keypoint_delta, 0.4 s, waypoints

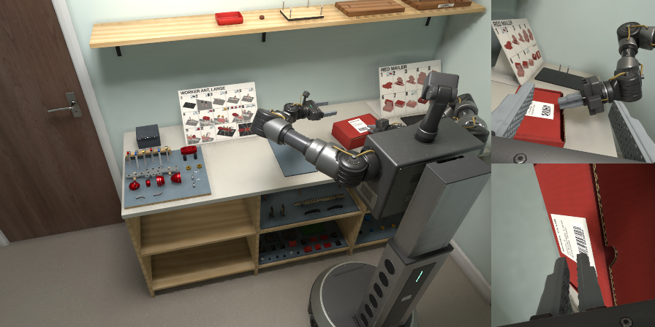R 661 1124 1553, -35 45 82, 18 89 -41, 10. L 407 949 1478, 95 5 30, 30 -1 -95, 80. Base. Camera 2037, 0 66 75, 100 0 0

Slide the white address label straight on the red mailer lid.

R501498499 L500500500 B500500500
